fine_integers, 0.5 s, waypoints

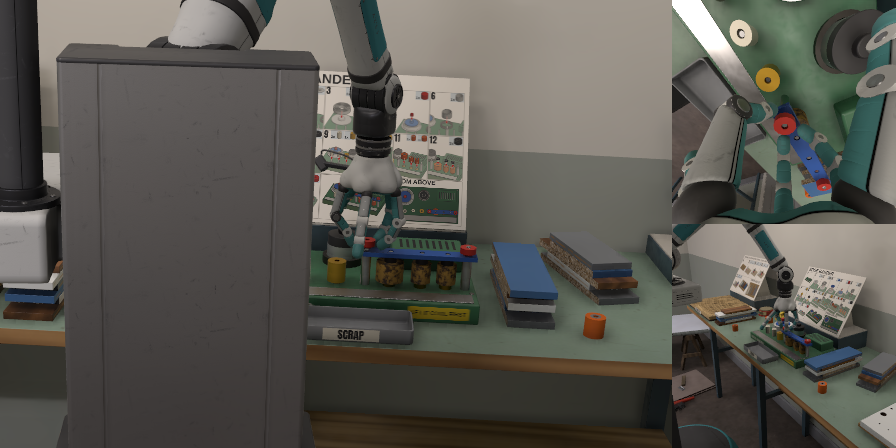R 479 -293 84, 0 0 -100, 3 -100 0, 36, tips 0 -26 147, 113 -37 129, 15 21 146, -16 21 147, -113 -37 129. Base. Camera -1178 -19 646, 94 -12 -31, -11 -99 5
47878,-29309,8365,31375,479,-33,3593,0,-2593,14656,11253,-3687,12908,1514,2092,14628,-1570,2089,14689,-11272,-3711,12881,0,0,0

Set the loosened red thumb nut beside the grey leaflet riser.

47933,-29320,8426,31370,560,-22,2566,0,-2001,14658,11230,-3667,12975,1314,1792,14628,-1091,1561,14648,-11259,-3643,12917,-4,49,1
